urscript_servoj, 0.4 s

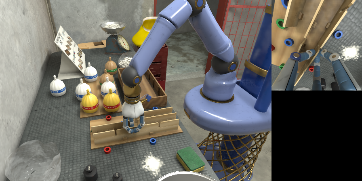R joints -6 34 9 106 -8 41 -72, 504 100 62, 0 0 -100, -2 100 0, 4, tips 0 -13 147, 7 5 148, -7 5 148. Torso joints 456. Base. Camera 618 690 632, -18 -83 -53, -98 22 -1
servoj([-0.1022, 0.5956, 0.1533, 1.8445, -0.1345, 0.7123, -1.2554])
rq_move(248)
set_thumb([0.000, -0.013, 0.147])
set_index([0.007, 0.005, 0.148])
set_middle([-0.007, 0.005, 0.148])
set_torso([0.456])
set_base([0.000, 0.000, 0.0000])

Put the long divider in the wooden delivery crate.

servoj([-0.1009, 0.5884, 0.1549, 1.8434, -0.1332, 0.7205, -1.2564])
rq_move(184)
set_thumb([0.000, 0.020, 0.124])
set_index([-0.029, -0.017, 0.111])
set_middle([0.029, -0.017, 0.111])
